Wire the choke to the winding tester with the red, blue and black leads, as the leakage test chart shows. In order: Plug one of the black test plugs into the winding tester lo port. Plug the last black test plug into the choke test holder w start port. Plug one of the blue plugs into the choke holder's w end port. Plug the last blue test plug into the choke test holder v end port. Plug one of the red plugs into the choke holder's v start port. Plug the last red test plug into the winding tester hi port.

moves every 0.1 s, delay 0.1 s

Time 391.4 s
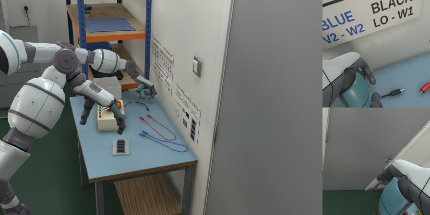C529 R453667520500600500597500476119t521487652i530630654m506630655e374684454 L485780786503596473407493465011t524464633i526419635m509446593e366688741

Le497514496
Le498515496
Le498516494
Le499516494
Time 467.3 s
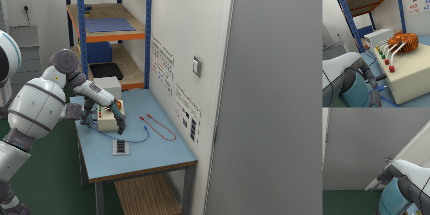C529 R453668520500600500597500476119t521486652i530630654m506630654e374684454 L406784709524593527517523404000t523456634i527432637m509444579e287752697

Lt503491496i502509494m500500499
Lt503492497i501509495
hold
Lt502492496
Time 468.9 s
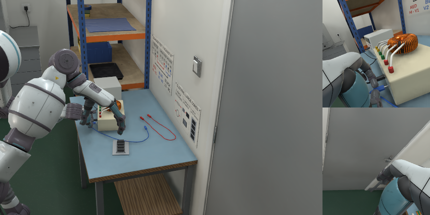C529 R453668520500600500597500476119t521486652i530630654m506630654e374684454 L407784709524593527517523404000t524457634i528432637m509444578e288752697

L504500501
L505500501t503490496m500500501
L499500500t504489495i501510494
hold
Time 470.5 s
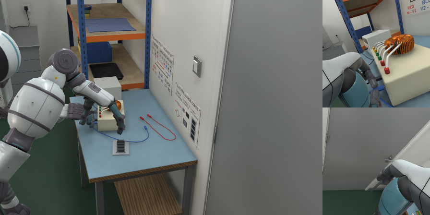C529 R453668520500600500597500476119t521486652i530630654m506630654e374684454 L409784709524593527516523404000t524456634i527432637m509444579e290753697

L505500501500494500500
L505500502500495500500
L504500502
L504500502500501499500
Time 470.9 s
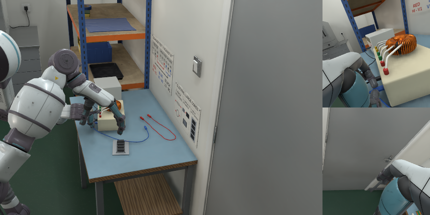C529 R453668520500600500597500476119t521486652i530630654m506630654e374684454 L410784709522593528522523405000t523456634i527432637m509444579e293755694

L503500501500504499500
L504500502500506500500
L504500502500506500500
L505500501500505500500
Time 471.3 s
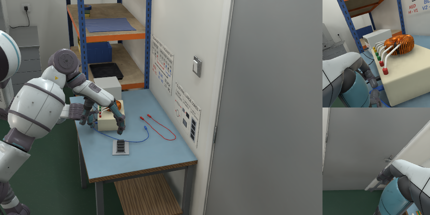C529 R453668520500600500597500476119t521486652i530630654m506630654e374684454 L410784709524593527516523404000t524456634i527432637m509444579e291754695

hold
L505500500500500499500
L506500500500498499500
hold
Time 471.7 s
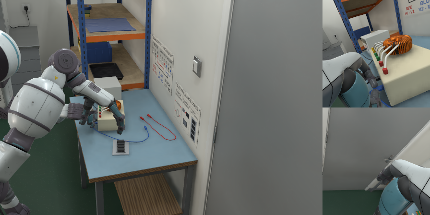C529 R453668520500600500597500476119t521486652i530630654m506630654e374684454 L410784709525593526514523404000t524456634i527432637m509444579e290753696

hold
hold
L503501500
L500501500
L499500499
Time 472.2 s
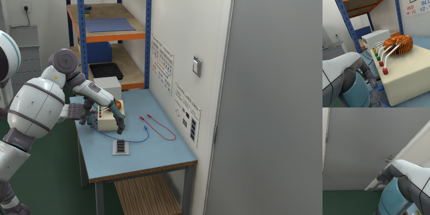C529 R453667520500600500597500476119t521486652i530630654m506630654e374684454 L410784709525593526515523404000t524456634i527432637m509444579e290754696

L498500499
hold
Lt505478488i504520487
Lt505476486i505522485
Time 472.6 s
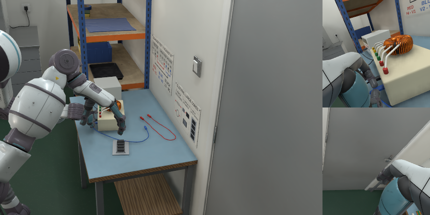C529 R453668520500600500597500476119t521486652i530630654m506630654e374684454 L410784709525593526515523404000t525456634i527432637m509444579e289753695

hold
hold
L500500500t502487494i502512493
L501500500t501500500i501500500
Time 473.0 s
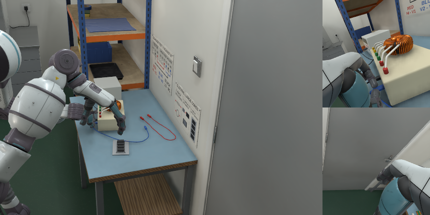C529 R453668520500600500597500476119t521486652i530630654m506630654e374684454 L410784709525593526515523404000t525456634i527432637m509444579e289753695

Lt500501500i500499500
hold
L499495499t500501500i500499500
L496489497t500502500
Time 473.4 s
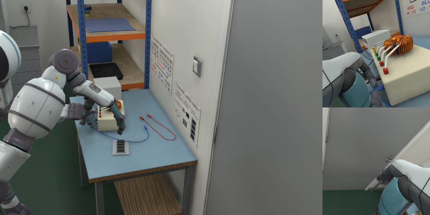C529 R453668520500600500597500476119t521486652i530630654m506630654e374684454 L410784709525593526515523404000t525457634i527430637m509444579e290754695

L493484497497500499500t500505500i500495500m500500501e494497502
L491484501494500497500t500507500i499491499m500501506e489496501
L493487509488499493500t500508500i499490498m500500507e483496496
L495493516483499490500t500504499i499494498m500500507
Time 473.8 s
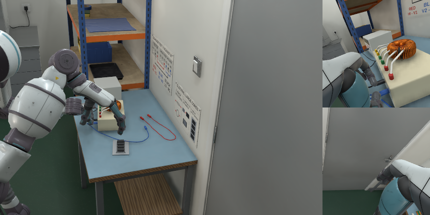C529 R453668520500600500597500476119t521486652i530630654m506630654e374684454 L407778708527594521516517403009t525463634i527423636m509445582e287753696

L498495519481498488500t499500499i499498499m500500507
L498499519482498489500m500501506
L500499517487498492500m500501505
L500499513492499495500t500499500
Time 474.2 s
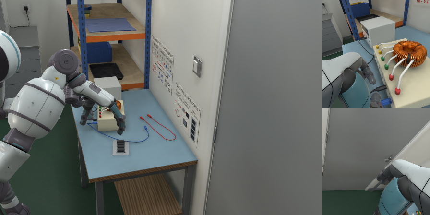C529 R453668520500600500597500476119t521486652i530630654m506630654e374684454 L408776715540591497519489402012t524465633i526419635m509445591e279752691

L500500507496499497500
hold
hold
hold
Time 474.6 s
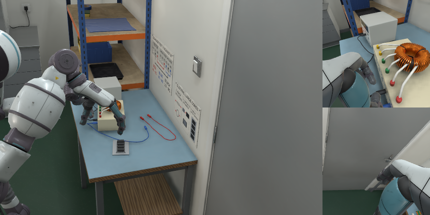C529 R453668520500600500597500476119t521486652i530630654m506630654e374684454 L408776717543590493519483403011t524464633i526419635m509446593e278753689

L502506502498501502500e503499506
L504513504496501504500e508499509
L506517504495501504500
L506516502496501503500
L504514500
